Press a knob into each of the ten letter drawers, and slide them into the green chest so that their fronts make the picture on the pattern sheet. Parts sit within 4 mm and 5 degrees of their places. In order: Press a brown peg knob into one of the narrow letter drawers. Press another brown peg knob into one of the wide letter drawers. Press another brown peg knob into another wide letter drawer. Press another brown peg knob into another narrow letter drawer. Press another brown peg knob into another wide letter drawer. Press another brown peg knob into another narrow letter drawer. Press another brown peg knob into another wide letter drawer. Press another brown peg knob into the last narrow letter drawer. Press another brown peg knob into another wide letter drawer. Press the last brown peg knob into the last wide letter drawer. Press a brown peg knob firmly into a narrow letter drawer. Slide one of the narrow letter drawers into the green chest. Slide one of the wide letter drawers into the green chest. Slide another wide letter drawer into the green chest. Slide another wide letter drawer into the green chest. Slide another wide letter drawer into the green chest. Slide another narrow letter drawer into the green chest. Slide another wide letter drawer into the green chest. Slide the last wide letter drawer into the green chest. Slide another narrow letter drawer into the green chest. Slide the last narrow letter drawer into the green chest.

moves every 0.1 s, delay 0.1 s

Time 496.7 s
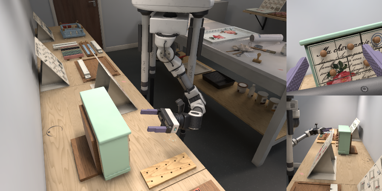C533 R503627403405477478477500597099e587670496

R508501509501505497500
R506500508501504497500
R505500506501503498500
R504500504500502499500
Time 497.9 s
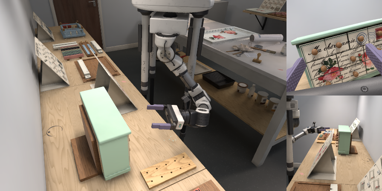C533 R508626408402483488487500599110e592666496

hold
hold
hold
hold
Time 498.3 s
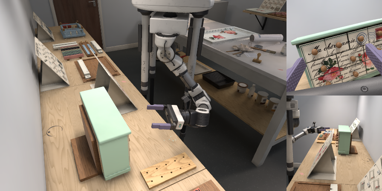C533 R508626408402483488487500599110e592666496

done
